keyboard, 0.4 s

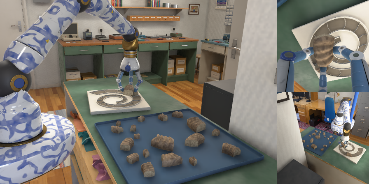R -33 356 1116, 0 100 0, -82 0 57, 45, tips 0 -31 146, 29 17 146, -24 15 146. Base. Camera 441, 1 32 95, 100 -2 0

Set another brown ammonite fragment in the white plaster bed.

> a16 f3 w43 q17 x15
